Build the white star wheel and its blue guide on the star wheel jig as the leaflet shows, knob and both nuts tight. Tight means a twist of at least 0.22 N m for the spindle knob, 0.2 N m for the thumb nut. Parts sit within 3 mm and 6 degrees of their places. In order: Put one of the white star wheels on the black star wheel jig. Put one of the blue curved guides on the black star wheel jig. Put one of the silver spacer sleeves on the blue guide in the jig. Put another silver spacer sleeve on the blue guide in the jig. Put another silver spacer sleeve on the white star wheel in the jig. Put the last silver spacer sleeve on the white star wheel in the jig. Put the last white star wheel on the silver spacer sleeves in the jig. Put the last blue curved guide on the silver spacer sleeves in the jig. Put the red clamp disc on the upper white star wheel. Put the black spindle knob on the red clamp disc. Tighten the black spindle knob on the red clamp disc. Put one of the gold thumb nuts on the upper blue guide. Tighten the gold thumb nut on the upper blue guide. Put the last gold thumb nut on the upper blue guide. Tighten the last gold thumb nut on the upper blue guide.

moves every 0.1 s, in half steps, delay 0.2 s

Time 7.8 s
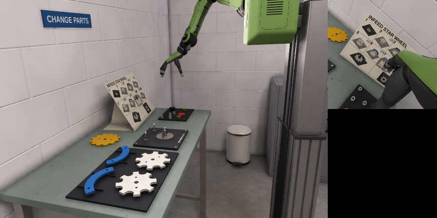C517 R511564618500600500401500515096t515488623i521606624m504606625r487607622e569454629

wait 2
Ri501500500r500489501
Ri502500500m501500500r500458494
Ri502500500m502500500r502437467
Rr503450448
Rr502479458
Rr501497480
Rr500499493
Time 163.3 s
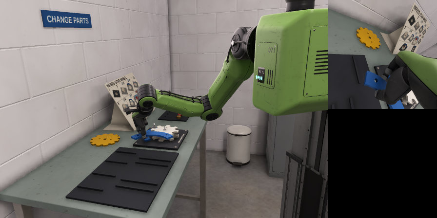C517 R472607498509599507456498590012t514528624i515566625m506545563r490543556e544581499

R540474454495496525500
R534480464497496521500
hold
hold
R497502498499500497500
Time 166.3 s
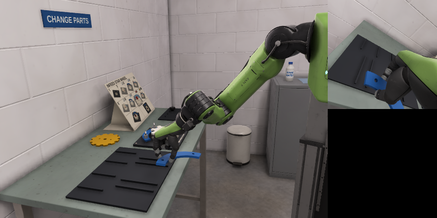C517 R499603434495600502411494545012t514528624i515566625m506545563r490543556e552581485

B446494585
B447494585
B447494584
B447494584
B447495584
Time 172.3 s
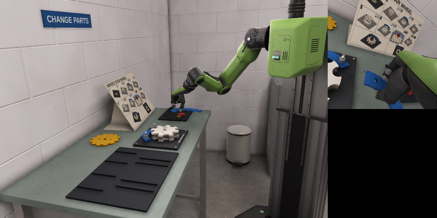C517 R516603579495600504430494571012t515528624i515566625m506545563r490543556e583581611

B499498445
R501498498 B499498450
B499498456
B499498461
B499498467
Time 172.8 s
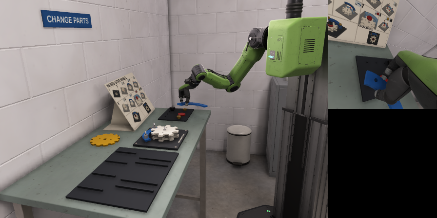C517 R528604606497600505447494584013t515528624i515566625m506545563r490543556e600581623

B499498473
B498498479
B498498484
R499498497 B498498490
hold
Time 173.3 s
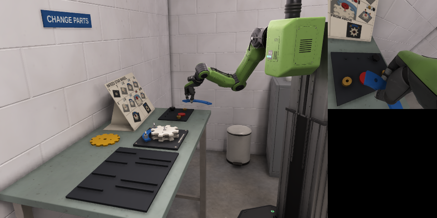C517 R536603620498600505457494590013t515528624i515566625m506545563r490543556e609581628

R498500499
hold
hold
R497500498500498500500 B500500500
R480498491499490497500
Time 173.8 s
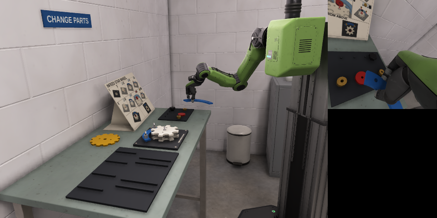C517 R538603622498600505458495591013t515528624i515566625m506545563r490543556e611581629

R458498480496482495500
R438498467493474492500
R428498456492470491500
R420500447490468490500
R418502438488468489500
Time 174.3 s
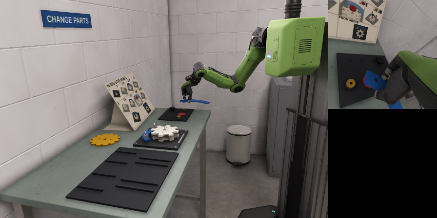C517 R530603618501600502448499585013t515528624i515566625m506545563r490543556e605584624

R421500433489464491500
R425498431491462495500
R428498428492462498500
R432498426492464498500
R434500422494462499500
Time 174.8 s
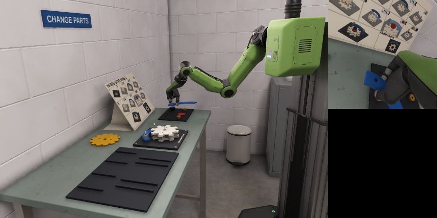C517 R510603602511599495424511565012t515528624i515566625m506545563r490543556e587586605

R437502422495462501500
R441500418495462504500
R445498415497462505500
R452498412497462505500
R455500409499462506500
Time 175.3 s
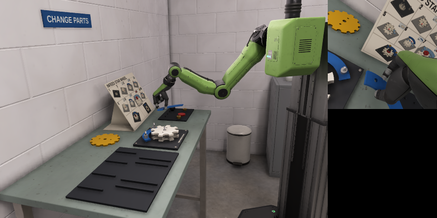C517 R493603582514599494407515535012t515528624i515566625m506545563r490543556e575583589

R456500408499462506500
R457498406499462509500
R462500406501464510500
R467506409501464510500
R474520418503468511500
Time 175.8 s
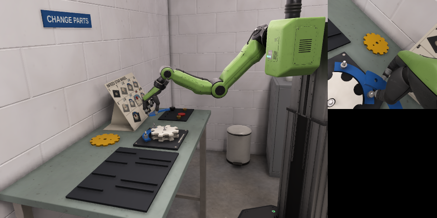C517 R480603559510599497401510500012t515528624i515566625m506545563r490543556e567577573

R479534428501472510500
R486544453501482505500
R491542476501492503500
R496528491
R499512497499500502500
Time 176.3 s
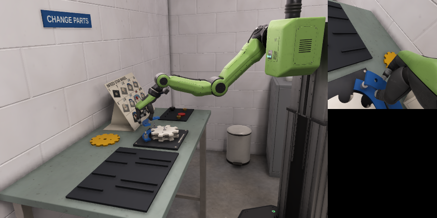C517 R473609540503600502403504474012t515528624i515566625m506545563r490543556e564572563

hold
R502500501
hold
R502500501
R502502501499502502500
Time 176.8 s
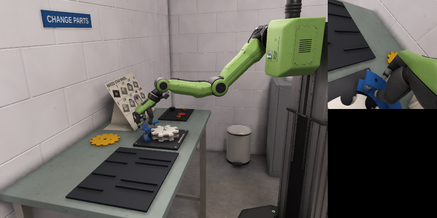C517 R472613539502600501404503473012t515528624i515566625m506545563r490543556e565573562

R501502498
R498504499
R498504499
R500506500
R502506501
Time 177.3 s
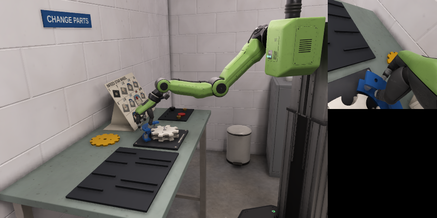C517 R472614539502600501403502474012t515528624i515566625m506545563r490543556e565573562

R502506501
R502508501
R500510500
R500512500
R500510500
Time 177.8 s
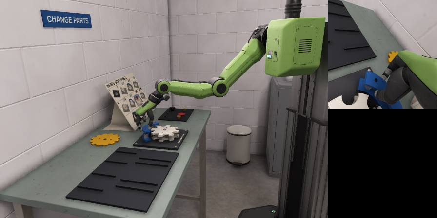C517 R473616539502600501403502474012t515528624i515566625m506545563r490543556e566574562

R500510500
R500510500
R500506500
hold
hold
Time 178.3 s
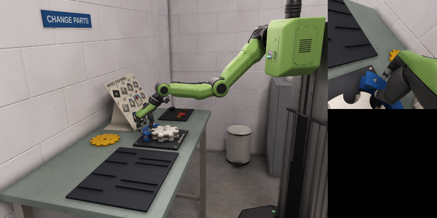C517 R472619539502600501403502474012t515528624i515566625m506545563r490543556e566574562

hold
R500496500
R500494500
R498496499
R498502499
R500506500
R501506498t504533486i507465483
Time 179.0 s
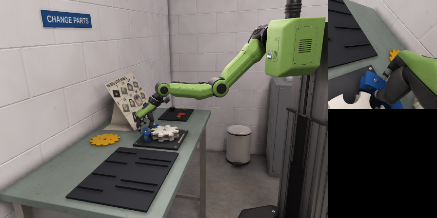C517 R472618539502600501403502474012t515528624i515566625m506545563r490543556e565573562

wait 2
R500500500
hold
Rt502526491i505473489
Rt501509498i502490498
Rt500499500i499501500
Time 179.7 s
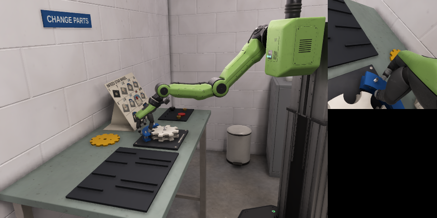C517 R472619539502600501403502474013t515528624i516566625m506545563r490543556e566574562

Rt500498500i499502500
Rt500497500i499503500
Rt500497500i500503500
Rt500494500i500506500m500499505r500498504
Ri500503500m500498507r500499505
Rt500497500m500498507r500500506
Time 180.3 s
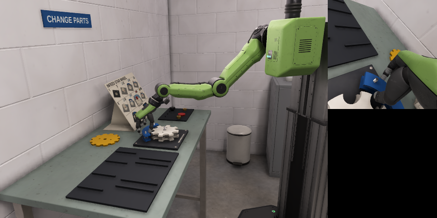C517 R472619539502600501403502474019t515523624i515571625m506545563r490543556e566574562

Rm500500506r500499506
Rm500500505
R500498500r500499503
R500494500
R501474503r500500501
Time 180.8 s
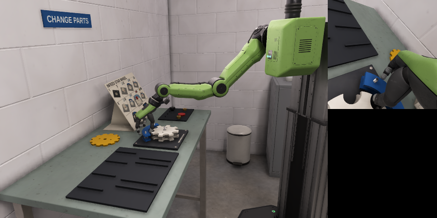C517 R472619539502600501403502474024t515519624i515573625m506543573r490541564e566574562

R502456508500502500500
R509454533499512497500
R518466561498522492500
R524482586497530489500
R529494598499536490500
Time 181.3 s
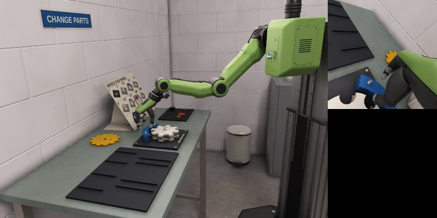C517 R474611543503600500402503479024t515519624i515573625m506543574r490540566e566575566

R531500601498538492500
R532500600500538493500
R535500599502536492500
R541500598502536492500
R544500595503538495500
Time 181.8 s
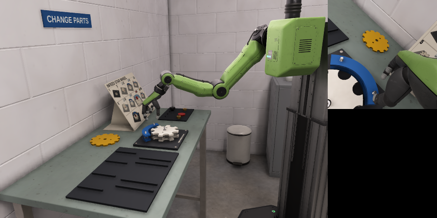C517 R481610565509600496401509508024t515519624i515573625m506543574r490540566e570580577

R547500594502538497500
R548500593504538498500
R549500591505538499500
R553502588505538499500
R557504586507538500500
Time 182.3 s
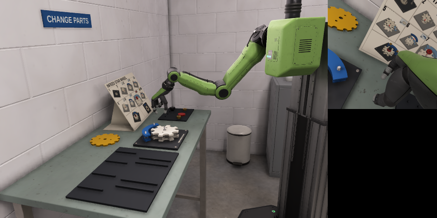C517 R494610592511599494411513545024t515519624i515573625m506543574r490540566e580584596

R559506585508536502500
R559506585510536503500
R562508584510536506500
R562510580509536508500
R560516572509532508500
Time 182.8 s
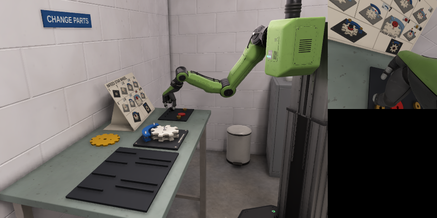C517 R509611614508600498431507572024t515519624i515573625m506543574r490540566e593585614

R553522561507528508500
R539530544505520507500
R527532529502512504500
R513522514
R504508505500502500500
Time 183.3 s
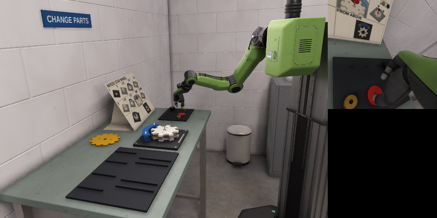C517 R522617630500600503451497587024t515519624i515573625m506543574r490540566e605583625

hold
hold
Ri500501500
Rt500497501i500505501
Rt500487502i500515502
Rt500477501i500525500
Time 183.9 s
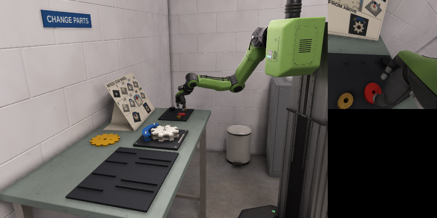C517 R523619631500600503452497588024t515519624i515574625m506543574r490540566e606583625

Rt500474498i500525497
Rt500481496
hold
Rt500496499
hold
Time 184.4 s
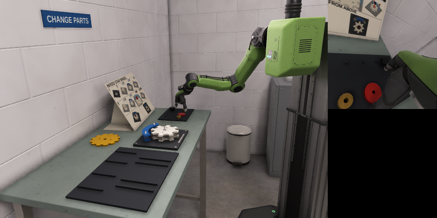C517 R523619631500600503452497588069t515490624i515604624m506543574r490540566e606583625

hold
hold
Rt500512502i500494502
Ri500488502
Rt500513500i500488501
Rt500509496i500490497
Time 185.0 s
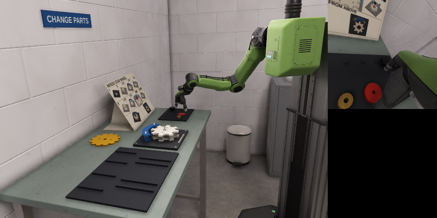C517 R523619631500600503452497588063t515494624i515602625m506543574r490540566e606583625

Rt500510490i500491491
Rt500505493i500495492
Rt500503495i500497493
Rt500502498i500499500
Rt501508497i501493500m500500498r500500499
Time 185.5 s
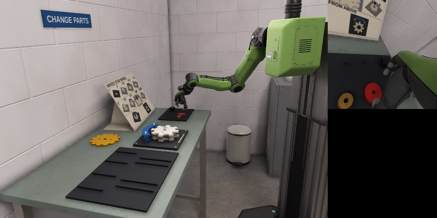C517 R523619631500600503452497588040t515509617i515584618m506543574r490540566e606583625

Rt500502499i500499500m500501500r500500501
Rt500505499i501494498m500500499r500500499
Rt500509499i501491497m500500497r500500497
Rt501512498i501488497r500500497
Rt501508498i501493498m500500497r500500497
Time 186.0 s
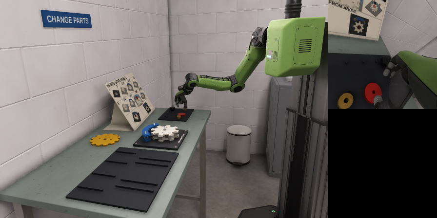C517 R523619631500600503452497588031t515515614i516578616m506544573r490540565e606583625

R501506498t500490499i499511499m500500504r500500503
R504522498499498502500t499487500
R504536498497496501500
R503542499497496501500r500500501
R501538498496498500500t499499500
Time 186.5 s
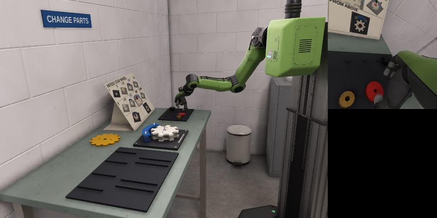C517 R523622631500600502451498587034t515514613i516581613m506543574r490540566e607583625

R501532498
R501522498497498501500t500500499
Rt501500500
R502502501
hold
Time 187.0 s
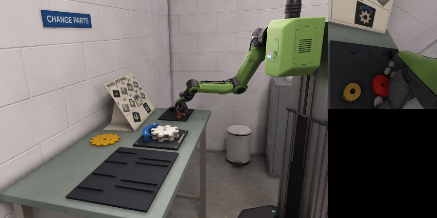C517 R524630630499600499449500586036t515512612i515583613m506543575r490540566e609585623

hold
R498502499t501505494i501495494
hold
R498502499i500495496
R498502499t500504498i500496499
Rt500505500i500495500
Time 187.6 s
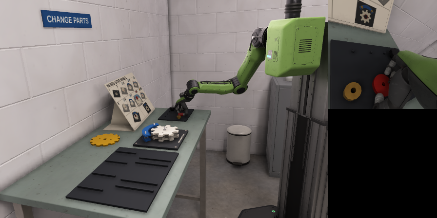C517 R523630630499600499449500586029t516517607i516577608m506543575r490540566e609585623

R500502500500500500500i501495500
Rt500501500i500498500m500500499
R500500500t501504499i501496498m500500497r500500498
R500482500503502499500t500504499r500500497
R501460498504502500500i500495498m500500497r500500497
R499438490505500499500t500505499m500500497r500500497
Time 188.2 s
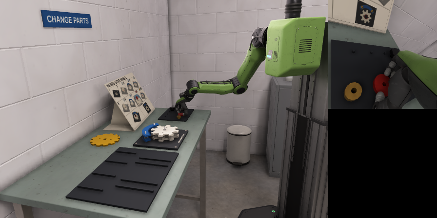C517 R523630630500600499449501586026t516518607i516575608m506544573r490540565e609585623

R496428475504496498500
R485436450500484493500t500506499i501494499m500500497r500500497
R477452429496474491500
R472466417493468489500m500500497r500501497
R472474412492466491500
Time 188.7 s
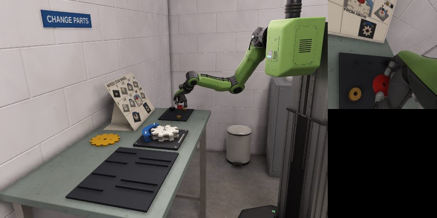C517 R521615623502600501444500583026t516518607i516575608m506544568r490540560e605584623

R473484415491464492500m500500497r500501497
R472492417491464495500
R474494418493464496500
R474494418492464498500m500501498r500501499
R474496418494464499500
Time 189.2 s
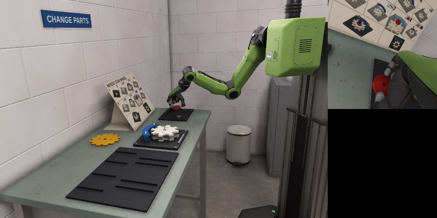C517 R515610601510599497421510561026t516518607i516575608m507544564r490542557e595589608

R474498418494464499500
R475498419495464501500
R474498418495464504500
R474498420495464504500
R477500420497464505500
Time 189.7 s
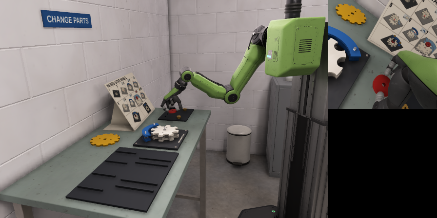C517 R507609579512599496405512528026t516518607i516575608m506545563r490543556e589591589

R477502420499464506500
R479502421499466506500
R480502419498466508500
R480504419499466509500
R483506425501468510500
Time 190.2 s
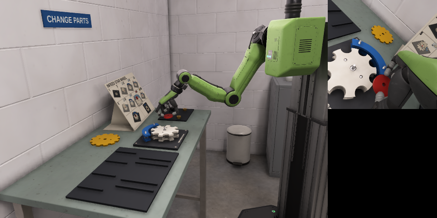C517 R501609558508600498400508496026t516518607i516575608m506545563r490543556e586591575

R486508436501474510500
R489516452500480507500
R492524465500488504500
R497518482500494504500
hold
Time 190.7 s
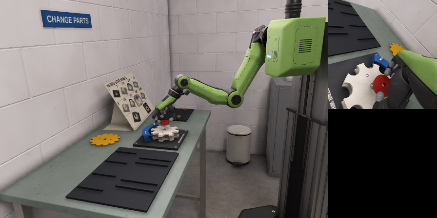C517 R497612544502600500403502475026t516518607i516575608m506545563r490543556e585590566

hold
hold
R501500498
R500500496495506497500
R500500496490512497500
R500504496492510498500
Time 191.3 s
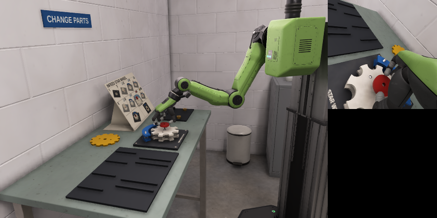C517 R496614543500600499403500474026t516518607i516575608m506545563r490543556e587590565

R501508498
R501510498
R500510500
R500510500
R502512501
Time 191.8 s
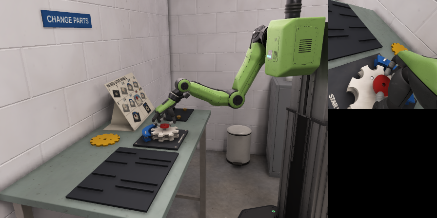C517 R497615542502600495402500480026t516518607i516575608m506545563r490543556e587590565

R502512501
R501512498
R501510498
R501508498
hold
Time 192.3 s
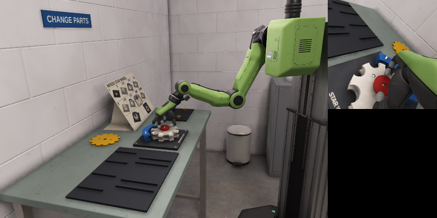C517 R497618542502600495402501480026t516519607i516575608m506545563r490543556e588591565

hold
hold
R500498500t500503499i500497499
R500496500t500501500i500499500
R500494500t499498500i500502500
R500494500t499497501i500503500
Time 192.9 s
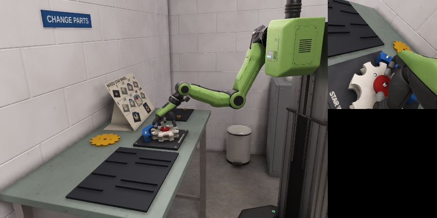C517 R497619542502600495402501480026t516519607i516575608m506545563r490543556e588591565

R500494500t499495504i499506503m500500501r500500501
R500492500t500495504i499506505m500499505r500499505
R499476502t500496503m500498507
R499460509501502498500t500497502m500499507r500499505
R500458537503510495500m500500506r500499505
